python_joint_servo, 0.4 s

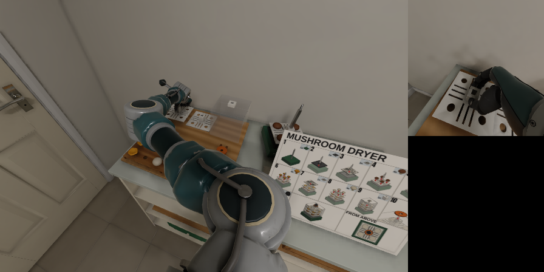R joints 81 25 107 56 -66 -36 -1, 514 -737 77, 41 1 -91, 2 -100 0, 23, tips 15 28 124, 24 66 125, 7 66 125, -10 40 61, -21 40 55. Torso joints 740. Base. Head -68 45. Camera 85 -82 614, 26 -65 -71, -93 -37 0
arm.servo_j([1.422, 0.441, 1.876, 0.978, -1.145, -0.626, -0.012])
arm.gripper.move(0.023)
arm.move_thumb(0.015, 0.028, 0.124)
arm.move_index(0.024, 0.066, 0.125)
arm.move_middle(0.007, 0.066, 0.125)
arm.move_ring(-0.010, 0.040, 0.061)
arm.move_little(-0.021, 0.040, 0.055)
torso.move(0.740)
base.move(0.000, 0.000, 0.000)
head.move(-1.186, 0.785)

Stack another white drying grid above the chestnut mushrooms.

arm.servo_j([1.445, 0.435, 1.855, 0.999, -1.155, -0.648, -0.014])
arm.gripper.move(0.008)
arm.move_thumb(0.016, 0.045, 0.119)
arm.move_index(0.023, 0.057, 0.122)
arm.move_middle(0.006, 0.057, 0.122)
arm.move_ring(-0.010, 0.041, 0.057)
arm.move_little(-0.021, 0.041, 0.051)
